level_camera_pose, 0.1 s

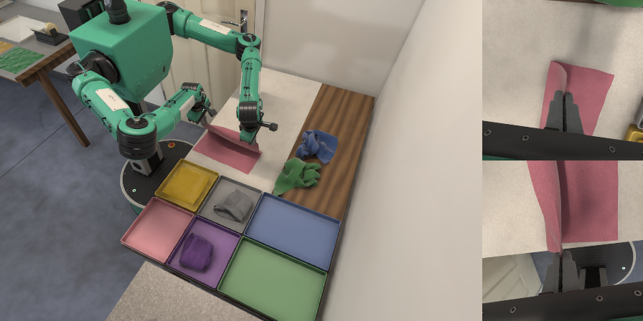R -166 898 915, 11 97 21, -46 23 -86, 2. L 50 888 793, 11 97 20, -46 23 -86, 2. Base. Camera 1013, 0 79 61, 100 0 0
R459724479511597521454523414002 L512722448511597520454523414002 B500500500

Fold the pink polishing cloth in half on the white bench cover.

R458726477512597523455526415000 L511723446512597523454526415001
